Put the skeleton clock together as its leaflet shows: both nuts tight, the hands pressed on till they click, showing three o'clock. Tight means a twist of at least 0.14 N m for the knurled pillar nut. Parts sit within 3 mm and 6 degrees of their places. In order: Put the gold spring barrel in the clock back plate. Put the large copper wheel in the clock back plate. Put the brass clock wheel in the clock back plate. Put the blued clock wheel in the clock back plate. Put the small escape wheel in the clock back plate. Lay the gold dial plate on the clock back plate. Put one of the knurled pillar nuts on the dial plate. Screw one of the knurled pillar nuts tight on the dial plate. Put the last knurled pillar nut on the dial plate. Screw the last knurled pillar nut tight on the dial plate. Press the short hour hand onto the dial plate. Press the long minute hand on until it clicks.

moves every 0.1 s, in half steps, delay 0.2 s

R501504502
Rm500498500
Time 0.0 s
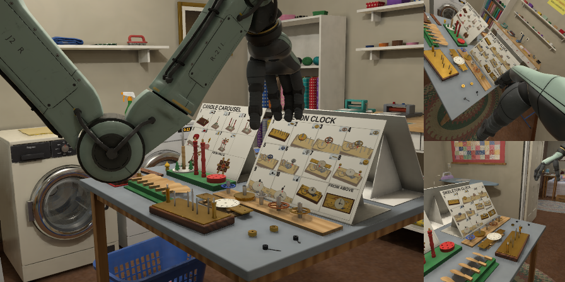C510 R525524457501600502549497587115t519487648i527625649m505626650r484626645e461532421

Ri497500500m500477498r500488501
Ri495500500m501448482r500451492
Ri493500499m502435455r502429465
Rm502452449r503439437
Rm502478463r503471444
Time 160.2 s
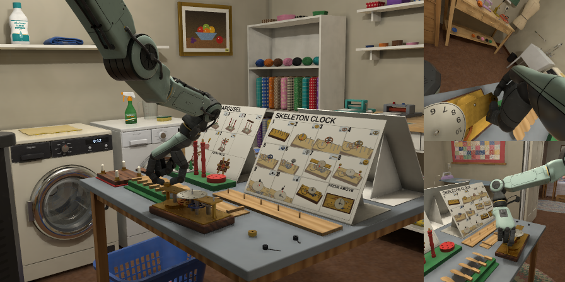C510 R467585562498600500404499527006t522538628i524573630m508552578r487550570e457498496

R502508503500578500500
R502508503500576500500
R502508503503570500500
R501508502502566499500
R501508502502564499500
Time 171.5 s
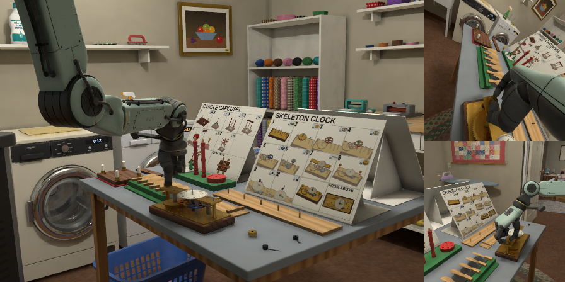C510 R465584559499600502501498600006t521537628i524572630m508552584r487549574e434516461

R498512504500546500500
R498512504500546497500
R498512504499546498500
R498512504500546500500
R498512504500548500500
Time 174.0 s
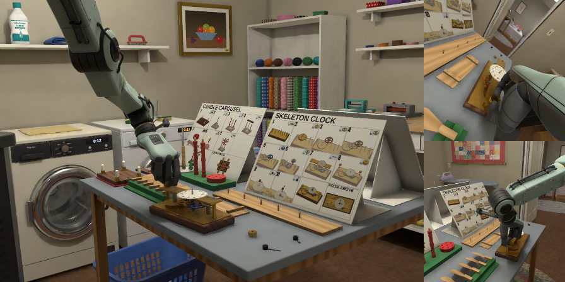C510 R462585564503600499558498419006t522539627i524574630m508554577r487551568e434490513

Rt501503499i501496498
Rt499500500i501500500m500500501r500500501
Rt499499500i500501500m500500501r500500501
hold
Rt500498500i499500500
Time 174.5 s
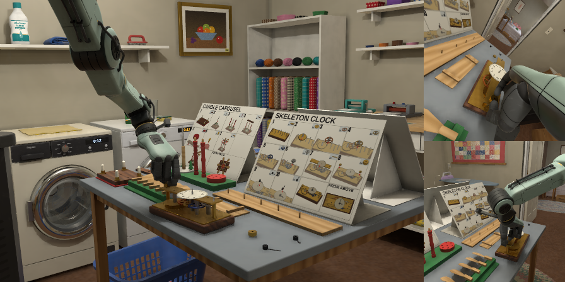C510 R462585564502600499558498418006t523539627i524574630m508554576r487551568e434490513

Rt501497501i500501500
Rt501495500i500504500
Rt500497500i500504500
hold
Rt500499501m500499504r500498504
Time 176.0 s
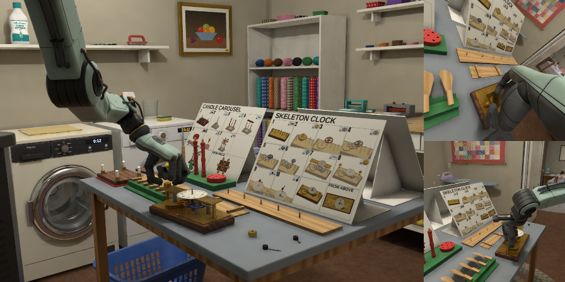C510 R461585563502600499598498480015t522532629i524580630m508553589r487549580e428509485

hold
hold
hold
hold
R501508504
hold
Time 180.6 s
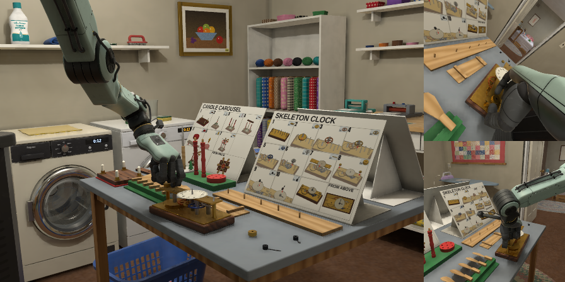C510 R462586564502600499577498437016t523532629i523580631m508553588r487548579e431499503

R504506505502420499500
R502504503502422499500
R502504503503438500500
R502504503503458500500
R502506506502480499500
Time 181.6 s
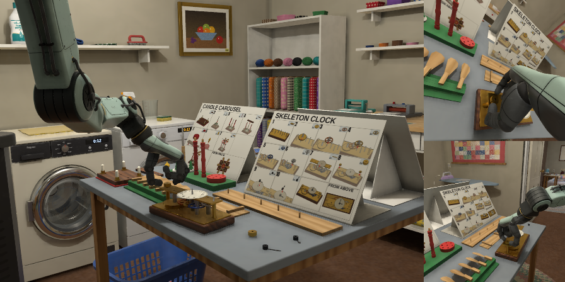C510 R461585561502600501597498526015t523532629i523580631m508552589r487549579e428515469

R502508503
Ri501495500
Ri501495500
R501504504t499497500i500495500
Rt500499499i500498499
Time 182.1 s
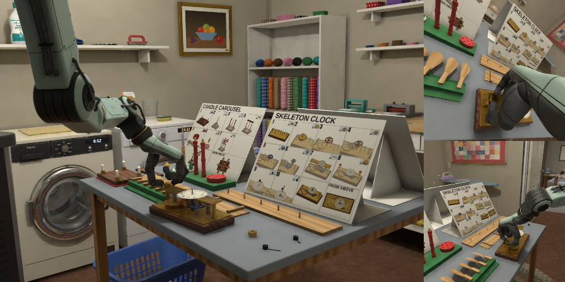C510 R461585561502600501597498526009t523536629i524576631m508552589r487549579e428515469

Rt501505497i501495496m500500498r500500498
Rt501510495i502491494m500500496r500500496
Rt501511495i502489494
Rt501511496i502488495m500500496r500500496
Rm500500496r500500497
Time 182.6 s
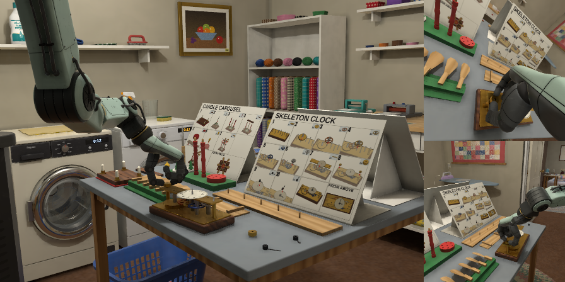C510 R462585561502600501597498526006t522537627i524573630m508552587r487549578e428515469

R500504503500502500500m500500496r500500497
R500506503500514500500m500500496r500500497
R500506503500528500500m500500496r500501497
R498506504500542500500
R498508504500552500500m500500497r500501497
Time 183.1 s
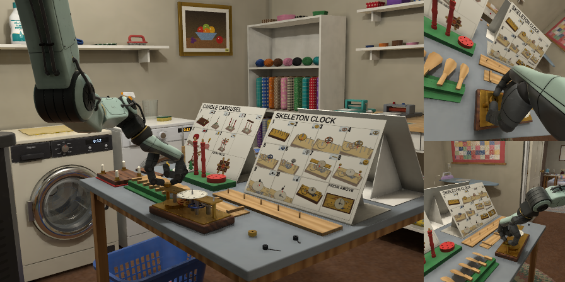C510 R462585561502600501598498521006t522538628i524573631m508553581r487549572e428515470

R498508504500556500500
R499508506497556500500m500501498r499501498
R498508507497556500500
R498510507498556501500
R499510508498556501500
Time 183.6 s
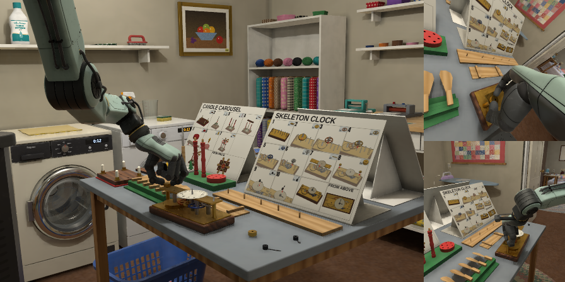C510 R461585562503600500596497474006t522538628i524573631m508553577r487550568e428509486

R499512511498556501500
R500514513498556501500
R500514516501552502500
R500514516501532502500
hold
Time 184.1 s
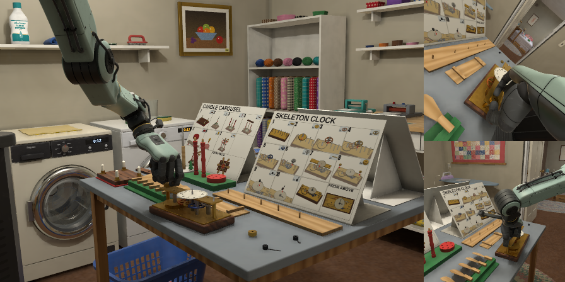C510 R462585564503600499569497427006t522538628i524573631m508554576r486551568e432496507

hold
R501514514498500501500t501507497i501491495r500501499
Rt500503499i500497499r500501500
Rt499500500i500501500r500499500
Rt500499500r500499501
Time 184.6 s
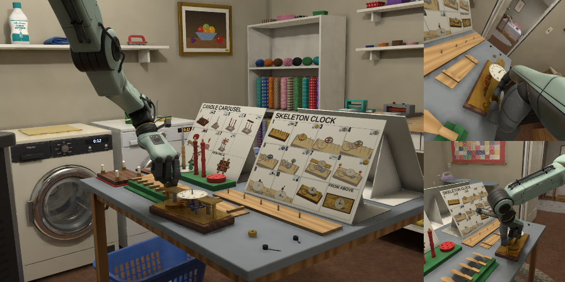C510 R462585564502600499557498418006t522538628i524573631m508554576r486551568e434490513

Rt500498500i500501500
Rt500498500
Rt500496501i500503500
Rt500495500i499507499m500499504r500499503
Rt500496500i499507499m500499508r500499506
Ri499504499m500498509r501498508
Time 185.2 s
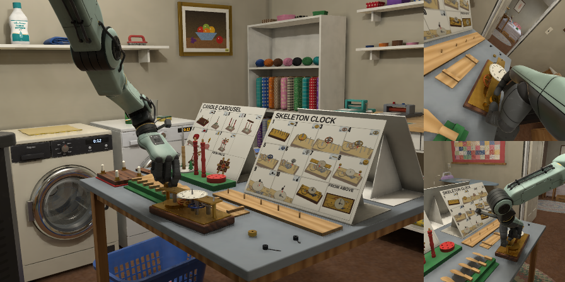C510 R462585564502600499558498418010t522536628i524575631m508554576r486551568e434490513

R503512513500496500500i500500501m500500507r501499507
R503512510500472500500t500500501i500499501m500500506r500499505
R503510507499448498500r500500503
R501506502499434498500
R501504502500426500500
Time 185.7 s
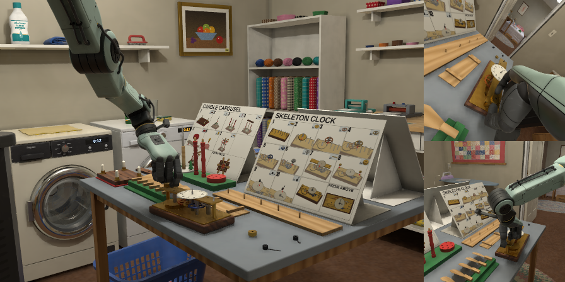C510 R462586565502600499565498424016t522532628i523581631m508552587r487548578e433493510

R503506500500422500500
R505506503502420499500
R504506505502418499500
R502506503502430499500
R502504503502450499500
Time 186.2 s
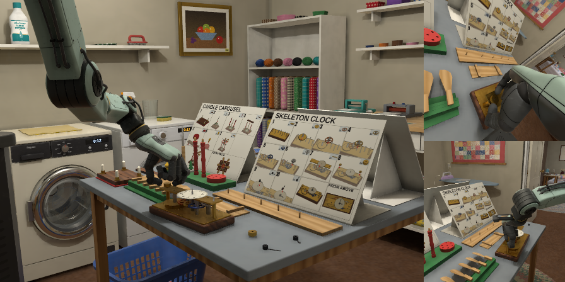C510 R461585562502600499599498485016t522532629i523581631m508552589r487548579e428510483

R502506503502470499500
R501506504503488500500
R501506504
R501506504500500500500
Ri500499500
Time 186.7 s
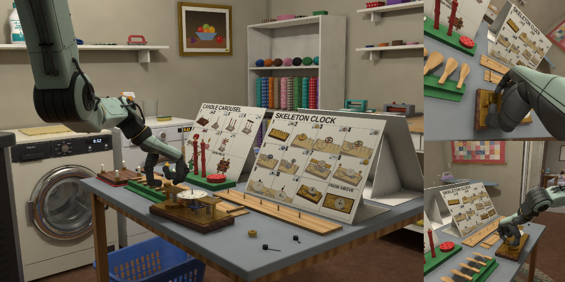C510 R461585561502600501597497526016t522532629i523581631m508552589r487548579e428515469

R502506503t500504500i500495500
R504506502t501505500i501494500
Ri501494500
Rt500503500i501494500
Rt500497500i501494500
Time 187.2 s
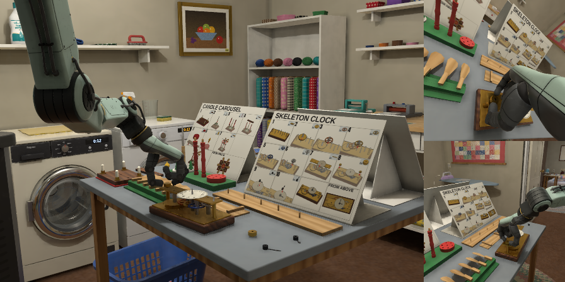C510 R462585561502600501597497526010t522535629i523576631m508552589r487548579e428515469

Rt500498499i500499499
Rt501503498i501495497m500500499r500500499
Rt501509496i502491494m500500496r500500496
R500506503500508500500t501511496i502488494
R500506503500522500500m500500496r500500496
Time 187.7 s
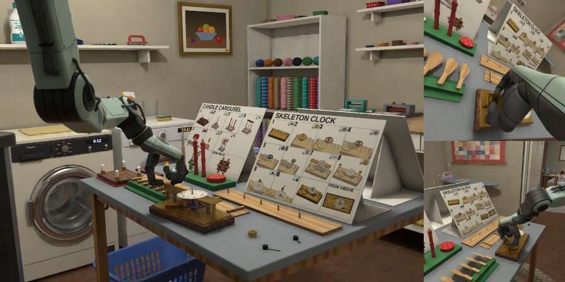C510 R462585561502600501597497526008t523536628i524572631m508552589r487549579e428515469

R500506503500536500500t501511496i502487494m500500496r500500497
R500506503500548500500m500500496r500500497
R498506504498554501500m500500496r500501497
R498508504497556500500m500500496r500501497
R497508505497556500500
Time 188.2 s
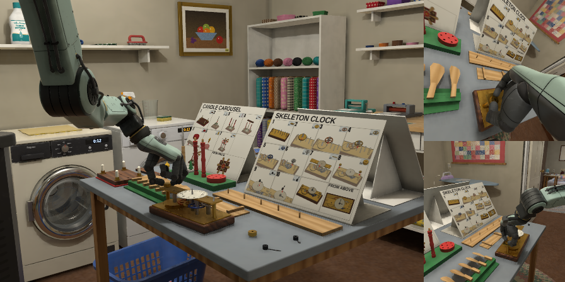C510 R462585562502600501600498494006t522537628i524572631m508552582r487549573e428513477

R498510507500556500500t502511495m500500497r500501497
R499510508500556500500
R499512511498556501500m500501498r500501498
R498514514498556501500r500501498
R498514514500556503500
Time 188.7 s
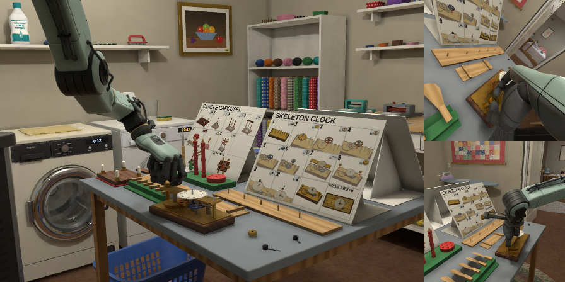C510 R462585563503600500582497443006t521537628i525572631m508552577r487550569e430503496

R498516514500542503500
R500516516
hold
hold
Rt503508497i501491496
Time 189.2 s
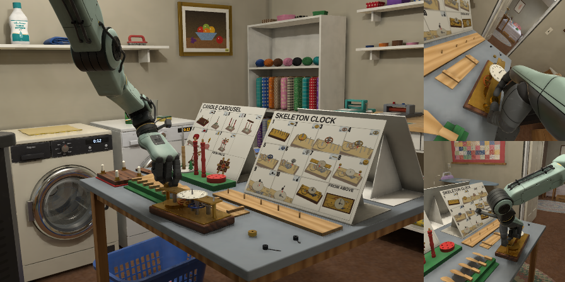C510 R463585564502600499558498418006t520537628i525572631m508553576r487551567e434490513

Rt501502499i500497499
Rt500499500i500501500
R500516516500500500500
R501514514t500498500i500501500
Rt500498500
Rt500496500i500503499
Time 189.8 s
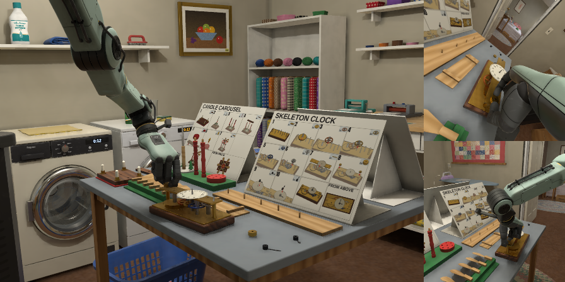C510 R462586564502600499558498418008t520537628i524574631m508553576r487551567e434490514

Rt501495500i499508499m500499504r500499504
Rt502497501i499508499m500500507r500498506
Ri499504500m500500507r500499508
R503512513500496500500m500500507r500499507
R503512510500476500500i500499500m500500506r500499506
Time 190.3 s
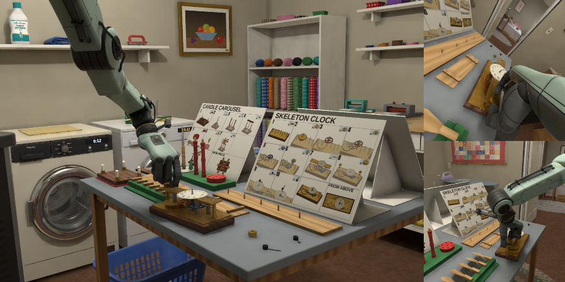C510 R462586564502600499558498419016t521531628i524581630m508552580r487550570e434490513

R503510507497452500500i500499500m500500505r500499504
R502506503499436498500
R502506503502428499500r500500501
R503506500500438500500r500500501
R504506502500456500500
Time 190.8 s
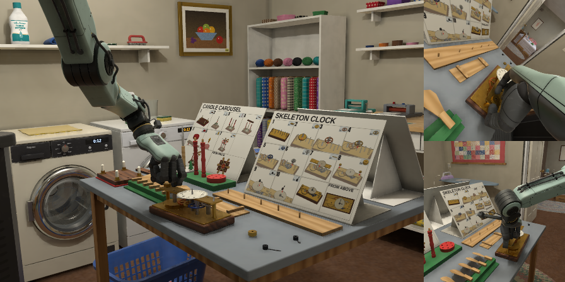C510 R462585564502600499581497441016t522532629i523581630m508553589r487548579e431500501

R502508503502474499500
R501508504
hold
R501506504500500500500
R501506504
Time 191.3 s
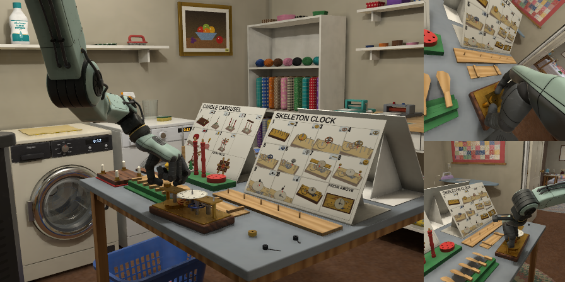C510 R462585562503600500597497474016t522532629i523581630m508553589r487548580e429509486

hold
Rt500504500i500497500
R501504507t500505500i500495500
hold
Ri500495500
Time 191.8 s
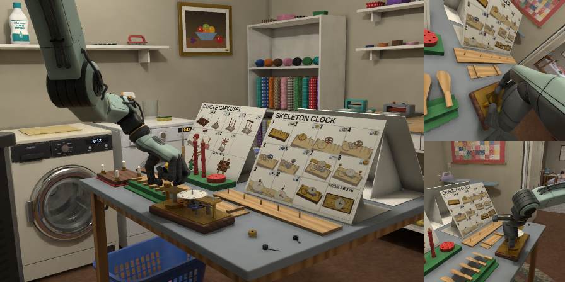C510 R461585562503600500597497474014t522533629i523579630m508553589r487548580e429509486

Ri500495500
Rt500501500
Rt500498500i500499500
Rt501504497i501495497m500500498r500500498
R499508506500508500500t501511494i502489494m500500496r500500496
R499506506500522500500t502515493i503486492
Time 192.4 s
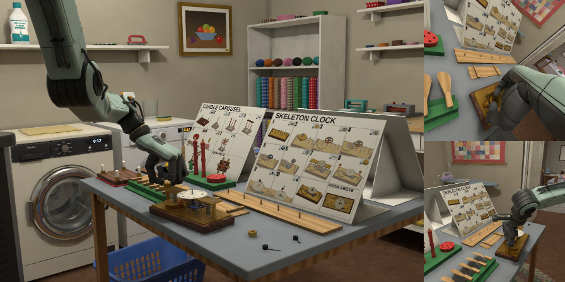C510 R462585563503600500597497474008t522536629i524574631m508553589r487548580e429509486

R499506506500536500500t502513495m500500496r500500496
R499508508500544500500t502514494i503485493m500500496r500500497
R499510508500548500500m500500496r500500497
R500510510498548501500t504514494i502484492m500500496r500500497
R499512511498550501500m500500496r500501497
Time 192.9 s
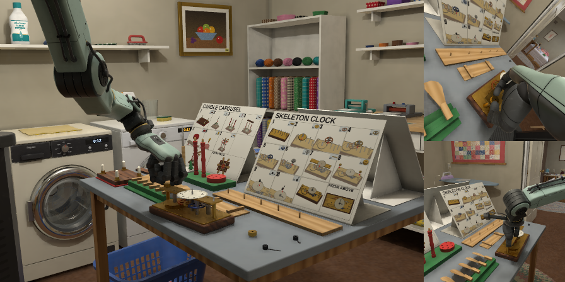C510 R462585564503600500585498447006t519538628i525573630m508553583r487549574e430504495

R500514513500550500500
R501514514500536500500t507514494m500500497r500501497
R501514514498516501500
Rm500501498r500501498
hold
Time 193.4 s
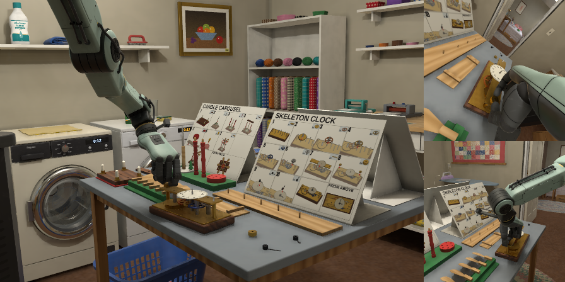C510 R463585564503600499559498419006t518538628i524573630m508553577r487550570e434491512

Ri503485492r500501499
Rt503507498i501493497
Rt499500500i500500501m500499501r500499500
Rt500499500i500501500r500499501
hold
Rt501498500i500501499
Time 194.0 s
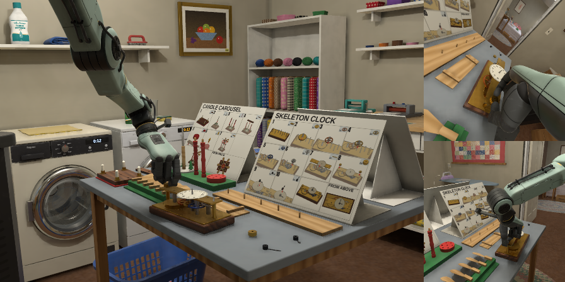C510 R462585564502600499558498419006t518538628i524573631m508553577r487550568e434490513

Rt500497500i500501500
Rt500493500i499506500m500500501r500500501
Rt502494501i499508500m500499506r500499505
Rt503497501m500499508r500499507
Ri500502500m500499508r500499507
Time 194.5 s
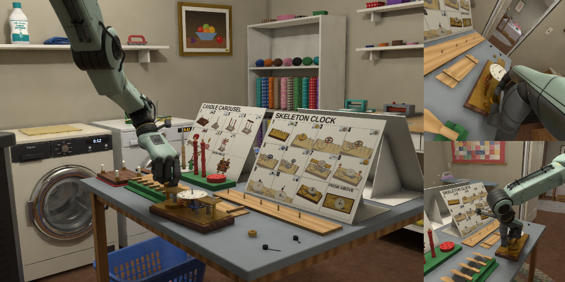C510 R462585564502600499558498418014t518533628i523578630m508553578r487550569e434490514

Rm499501507r500500506
Rt501500500i500499500r500500504
R503502513
R503486510m500500501
R510476503500496500500
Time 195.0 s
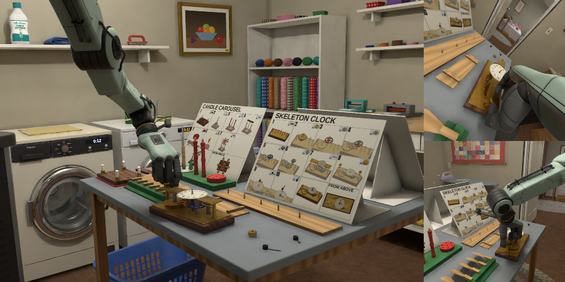C510 R462585564502600499558498418017t521531629i523582630m508553589r487549579e434490514

R521472488498488501500
R533476474497478500500
R547488460499466498500
R558500451500458500500
R565504443500452500500
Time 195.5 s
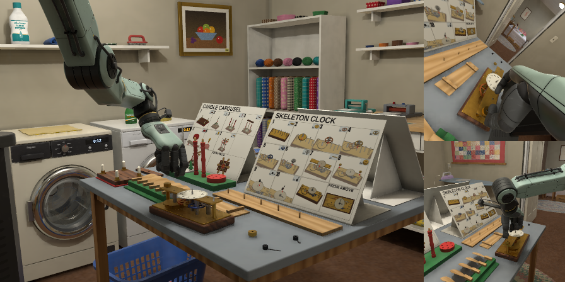C510 R467576560502600499568498427017t522531629i523582630m508552589r487549579e434500501

R568504441499446498500
R568504441500442497500
R568502441502438499500
R565502443502438499500
R561504448500442497500
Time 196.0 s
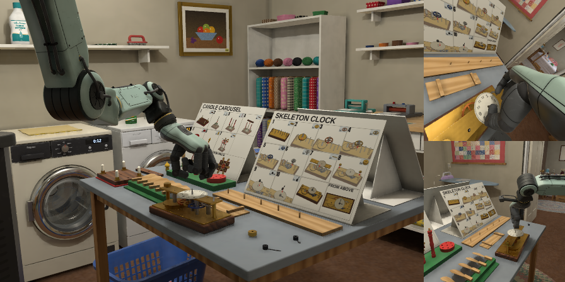C510 R484576541501600500595499469017t522531629i523582630m508552589r487549579e433514471

R556508455500446497500
R550508460500452497500
R544504462500458497500
R542504463502460499500
R542506466502462499500
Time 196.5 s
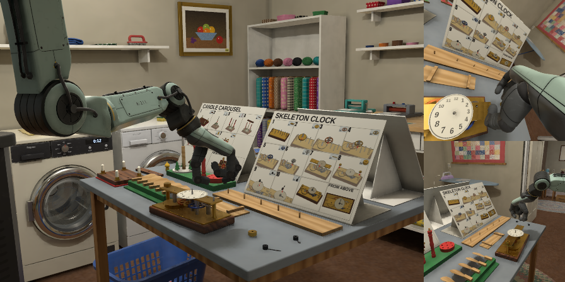C510 R498576526501600500598499520017t522531629i523582630m508552589r487549579e428518449

R541506468502464499500
R539508469502466499500
R539510469500466497500
R539518469499464498500
R539526469500464500500
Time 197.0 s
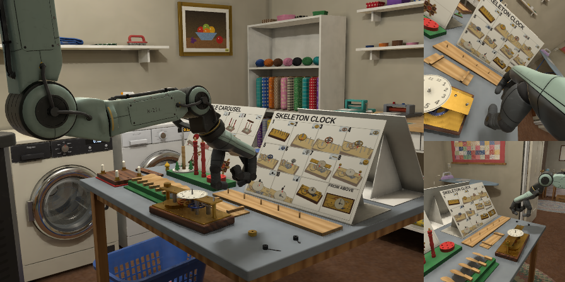C510 R509576514501600502584498554017t522531629i523582630m508552589r487549579e426518444

R540530470500466500500
R536538474500464500500
R529554479500462500500
R523566481499462498500
R517562486499470498500
